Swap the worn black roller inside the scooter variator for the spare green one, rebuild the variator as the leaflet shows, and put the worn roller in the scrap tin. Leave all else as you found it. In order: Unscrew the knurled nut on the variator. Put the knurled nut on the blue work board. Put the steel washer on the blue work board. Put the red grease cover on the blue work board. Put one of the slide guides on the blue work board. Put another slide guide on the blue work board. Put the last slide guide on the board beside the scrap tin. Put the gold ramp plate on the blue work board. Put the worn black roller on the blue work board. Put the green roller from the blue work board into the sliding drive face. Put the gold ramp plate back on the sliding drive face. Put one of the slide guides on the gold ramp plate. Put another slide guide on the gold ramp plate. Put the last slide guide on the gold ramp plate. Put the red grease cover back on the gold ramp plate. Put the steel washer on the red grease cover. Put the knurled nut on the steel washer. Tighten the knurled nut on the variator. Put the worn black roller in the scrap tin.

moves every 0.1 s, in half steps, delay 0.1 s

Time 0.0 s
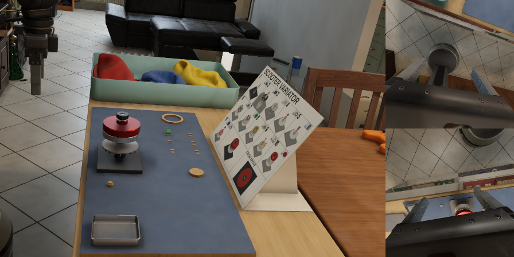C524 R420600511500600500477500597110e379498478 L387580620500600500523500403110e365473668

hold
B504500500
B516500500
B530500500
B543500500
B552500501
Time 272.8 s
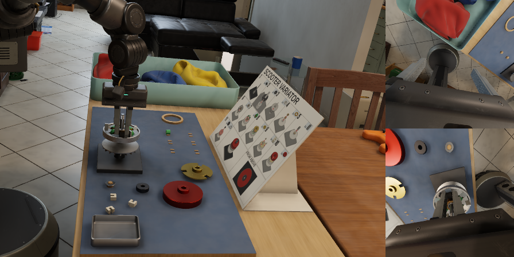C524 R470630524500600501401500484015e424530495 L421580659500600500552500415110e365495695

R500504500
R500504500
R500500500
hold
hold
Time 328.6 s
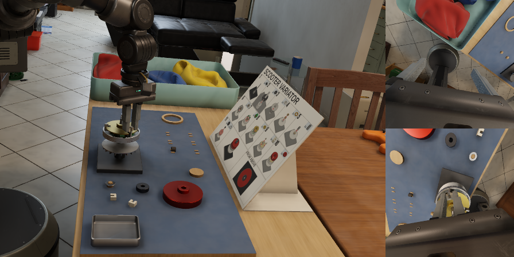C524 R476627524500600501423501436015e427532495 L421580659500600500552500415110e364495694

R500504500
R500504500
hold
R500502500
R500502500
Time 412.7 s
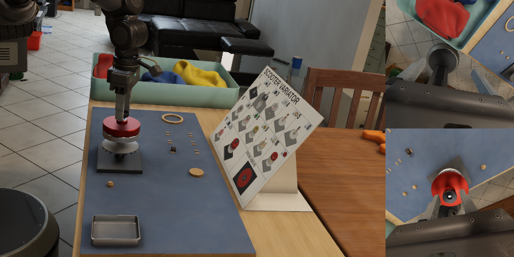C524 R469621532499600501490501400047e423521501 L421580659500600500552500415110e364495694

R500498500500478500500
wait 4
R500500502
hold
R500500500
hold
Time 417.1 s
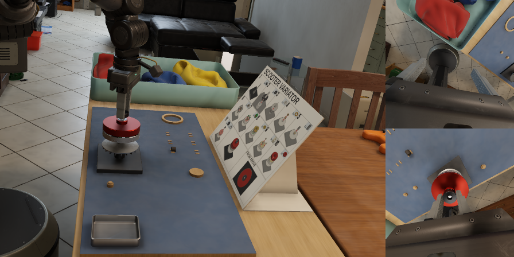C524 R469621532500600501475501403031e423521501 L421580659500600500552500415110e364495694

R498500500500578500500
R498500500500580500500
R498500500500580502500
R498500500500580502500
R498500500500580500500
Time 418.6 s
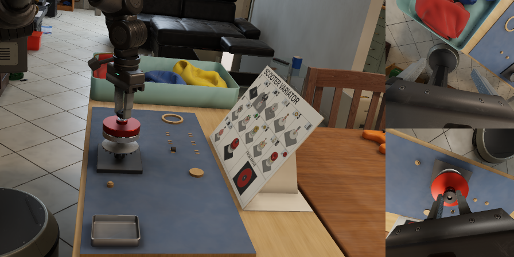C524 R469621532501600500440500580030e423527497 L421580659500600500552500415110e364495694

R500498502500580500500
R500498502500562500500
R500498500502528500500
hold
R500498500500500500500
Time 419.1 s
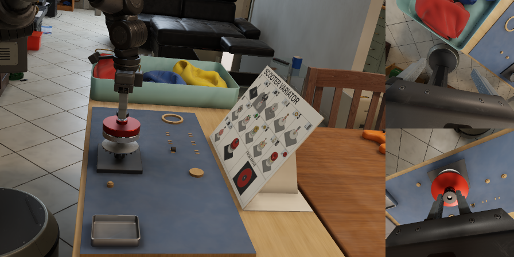C524 R469621532500600500494500600030e424528496 L421580659500600500552500415110e364495694

hold
hold
R500500500500500500517
hold
hold
hold
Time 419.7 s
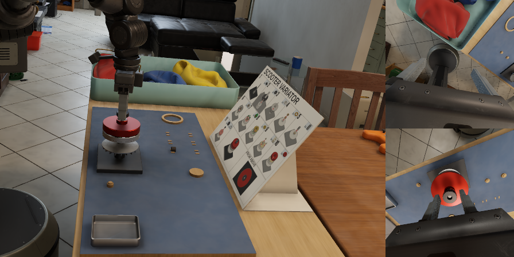C524 R469621532500600500494500600047e424529496 L421580659500600500552500415110e364495694

hold
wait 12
R500498500500486500500
R500498500500462500500
R500500502500444500500
R498500502500438500500
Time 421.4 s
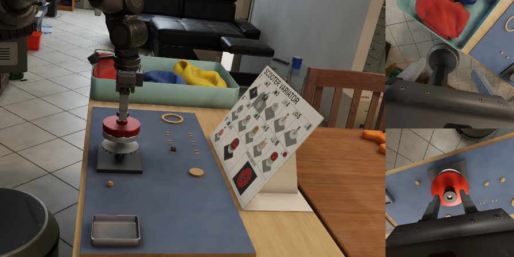C524 R469621532500600500481500598047e424528496 L421580659500600500552500415110e364495694

R498500500500438500500
R500500498500438500500
R500500500500438500500
R500500502500438498500
R500498502500438498500
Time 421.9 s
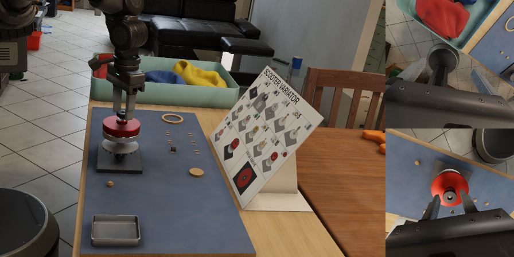C524 R469621532500600500430500571047e424528496 L421580659500600500552500415110e364495694

R500498500500438500500
R500500500500438500500
R500500500500438500500
R500500500500440500500
R498500500500440500500
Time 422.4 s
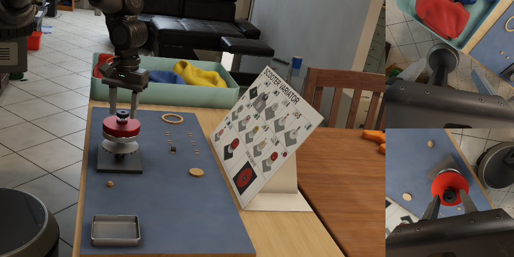C524 R469621532500600501402500521047e423527497 L421580659500600500552500415110e364495694

R498500500500438500500
R500498500500438500500
R500498500500438500500
R500500502500438498500
R500500502500438498500
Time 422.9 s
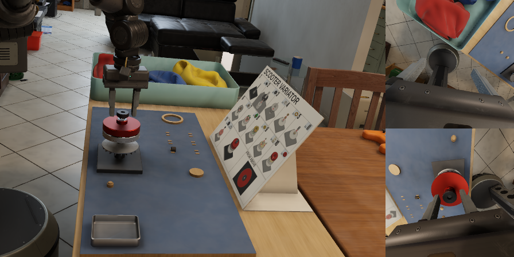C524 R469621532500600501407500464047e423526498 L421580659500600500552500415110e364495694

R500500500500438500500
R500500498500438500500
R500500500500440500500
R500498500500438500500
R498498500500438500500
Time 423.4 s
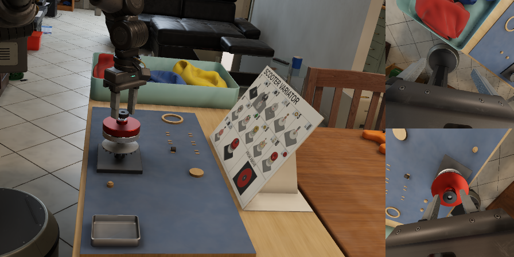C524 R469621532500600501442501419047e423525498 L421580659500600500552500415110e364495694

R498500500500440498500
R500500502500438498500
R500500502500438500500
R500500500500452500500
R500500500500478500500
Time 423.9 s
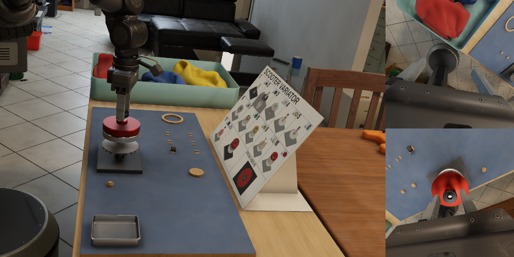C524 R469621532500600501496501400047e423524499 L421580659500600500552500415110e364495694

R500498500
R500498500500500500500
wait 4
R500500500500500500495
hold
hold
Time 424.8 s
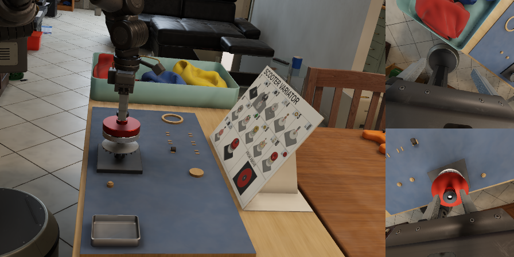C524 R469621532500600501506501400047e423524499 L421580659500600500552500415110e364495694

R498500500500500500495
hold
R500500500500500500495
hold
R500498500500500500495
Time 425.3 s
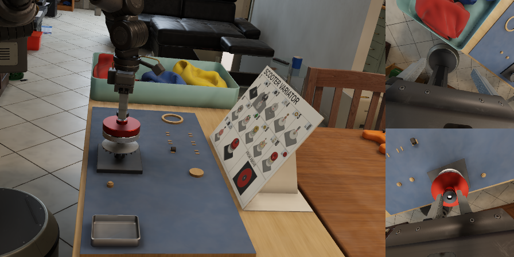C524 R469621532500600501506501400033e423524499 L421580659500600500552500415110e364495694

hold
R500498500500500500495
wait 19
R498498500500516500500
R498498500500546500500
R498498500500568500500
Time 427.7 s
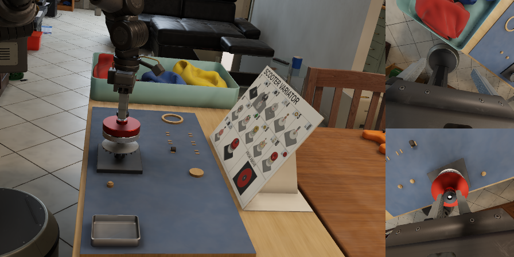C524 R469621532500600501497501400030e423524499 L421580659500600500552500415110e364495694

R498498500500576500500
R498498500500576500500
R500498500500576500500
R500498500500576502500
R500498500500576500500
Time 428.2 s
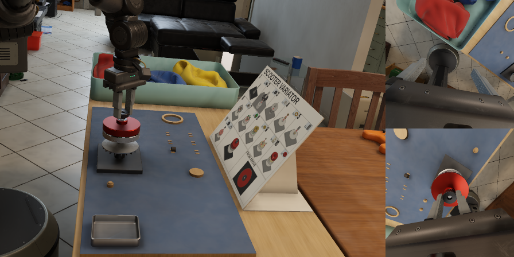C524 R469621532500600501433501426030e423526498 L421580659500600500552500415110e364495694

R500498500500574500500
R498498500500574500500
R498498500500576500505
R498498500500576500500
R498498500500574500500
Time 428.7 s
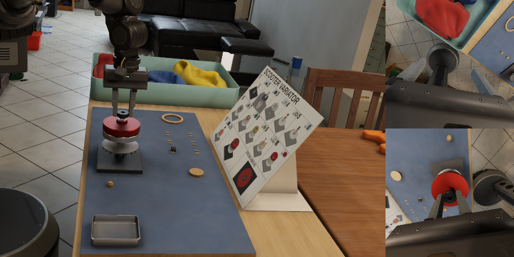C524 R469621532501600501401501487030e423528496 L421580659500600500552500415110e364495694

R498498500500574502500
R498498500500576502500
R500498500500576500500
R500500500500576500500
R500500502500576500500
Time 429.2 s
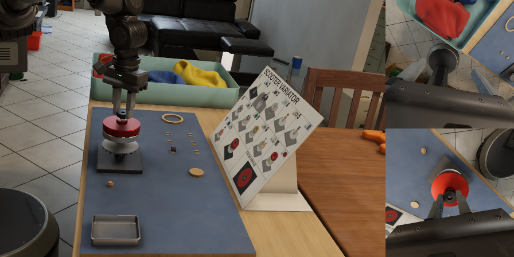C524 R469621532501600501416500554030e423529495 L421580659500600500552500415110e364495694

R500500502500576500500
R498500500500574500500
R498500500500574500500
R498498500500558500500
R500498500500528500500
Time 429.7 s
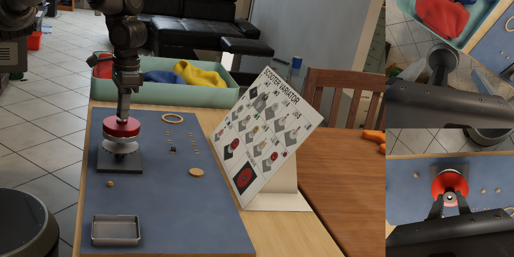C524 R469621532501600500470500595030e424531495 L421580659500600500552500415110e364495694

hold
hold
R500498500500500500517e502518490
hold
hold
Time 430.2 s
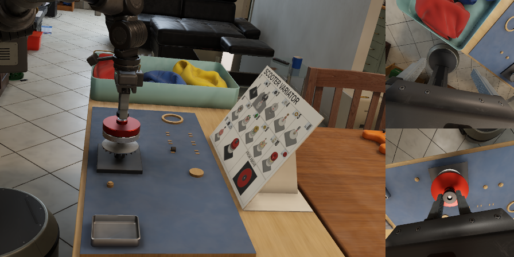C524 R469621532501600500477500597030e424533494 L421580659500600500552500415110e364495694

hold
R498500502
hold
hold
hold
hold
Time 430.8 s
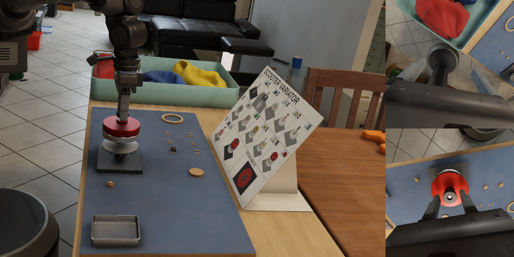C524 R469621532501600500476500597047e424533493 L421580659500600500552500415110e364495694

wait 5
R500500500500500500495
hold
hold
R500500502500500500495
hold
R500498500500500500495
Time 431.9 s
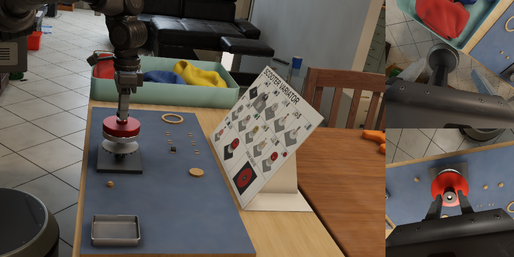C524 R469621532501600500476500597037e424534493 L421580659500600500552500415110e364495694

hold
R498500500500500500495
R498500500
hold
R498500500500500500495
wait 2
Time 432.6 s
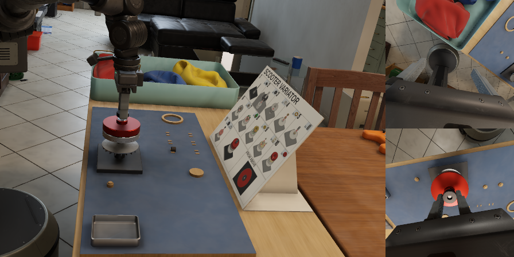C524 R469621532501600500476500597030e424533493 L421580659500600500552500415110e364495694

R500500500
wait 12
R500500500500500500517
hold
hold
hold
hold
hold
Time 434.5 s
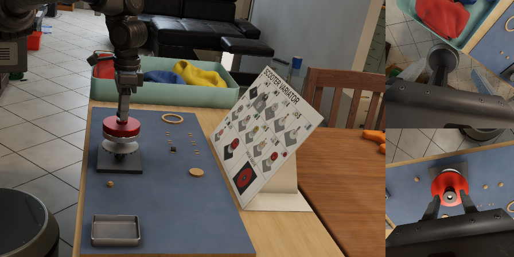C524 R469621532501600500477500597047e424534493 L421580659500600500552500415110e364495694

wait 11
R500500500500486500500
R500500500500462500500
R498498500500444500500
R498498500500438500500
R500500500500438500500
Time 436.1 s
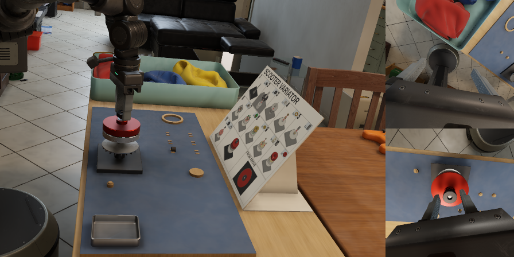C524 R469621532501600500448500586047e424533493 L421580659500600500552500415110e364495694

R500500500500438500500
R500500502500440500500
R500500502498438498500
R500498500498438498500
R500498500500438500500
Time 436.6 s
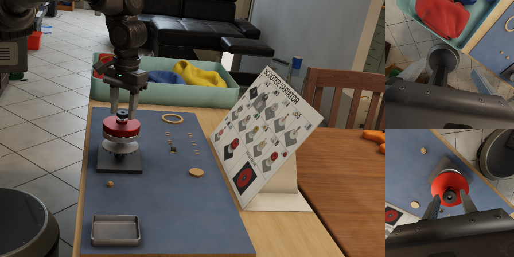C524 R469621532501600500410501543047e424532494 L421580659500600500552500415110e364495694

R500500502500438500500
R500500500500438500500
R500500500500438500500
R500500500500440500500
R498500500500440500500
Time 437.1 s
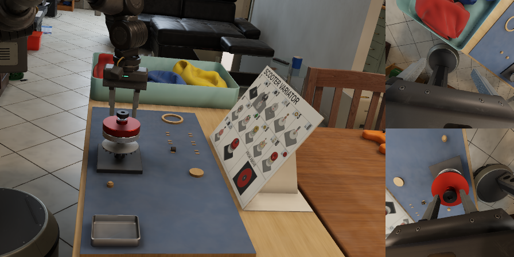C524 R469621532501600501401501486047e424531494 L421580659500600500552500415110e364495694

R498500500500438500500
R500500500500438500500
R500500500500438500500
R500498500500438498500
R500498500498438498500
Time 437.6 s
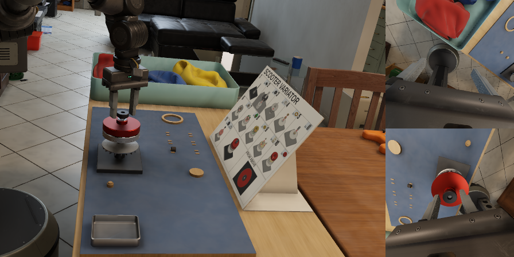C524 R469621532500600501425501434047e424531495 L421580659500600500552500415110e364495694

R500500500498440500500
R498500500500440500500
R500500500500438500500
R498500500500438500500
R500498500500440500500
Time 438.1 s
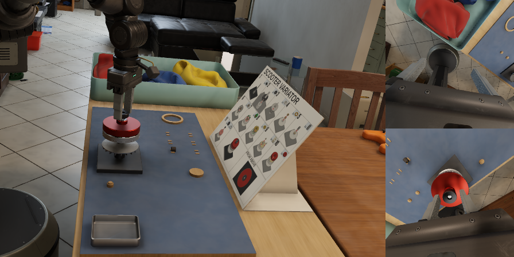C524 R469621532500600500473500404047e424529495 L421580659500600500552500415110e364495694

R500498500500438500500
R500500500500438500500
R500500500500452500500
R500500500500476500500
hold
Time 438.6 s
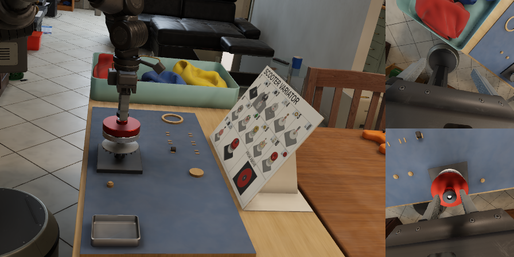C524 R469621532500600500523500403047e424528496 L421580659500600500552500415110e364495694

hold
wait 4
R500498502500500500495
hold
hold
R498500500500500500495
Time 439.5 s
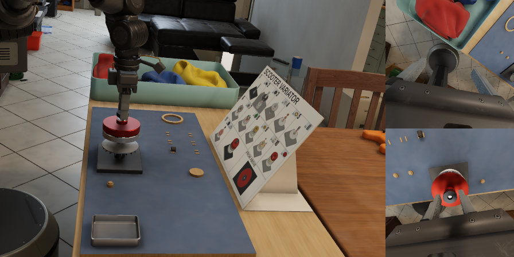C524 R469621532500600500524500403042e424528496 L421580659500600500552500415110e364495694

hold
R500500500500500500495
hold
R500500500500500500495
hold
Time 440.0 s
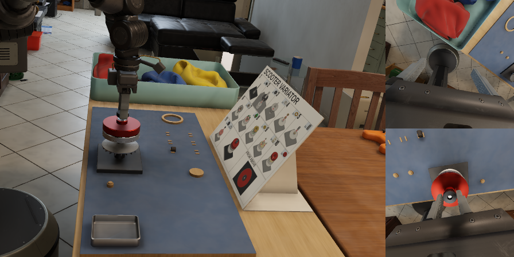C524 R469621532500600500524500403030e424528496 L421580659500600500552500415110e364495694

hold
hold
R498500500500500500495
hold
hold
hold
R500500502
hold
hold
hold
R500500500
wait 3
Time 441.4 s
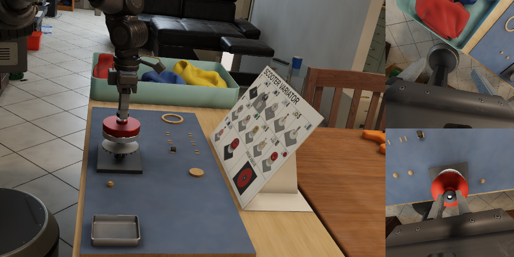C524 R469621532500600500524500403030e424528496 L421580659500600500552500415110e364495694

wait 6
R500500500500508500500
R500500500500520500500
R500500500500528500500
R500500500500530500500
R500500500500530500500
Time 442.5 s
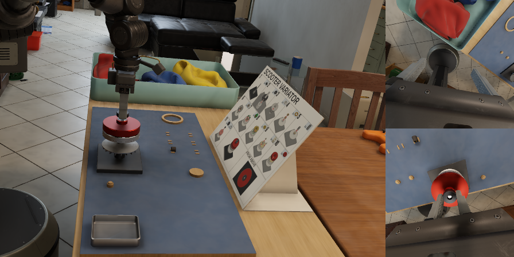C524 R469621532500600500508500400030e424529496 L421580659500600500552500415110e364495694

R500500500500530500500
R500500500500532500500
R500500500500532500500
R500500500500530500500
R500500500500530500500
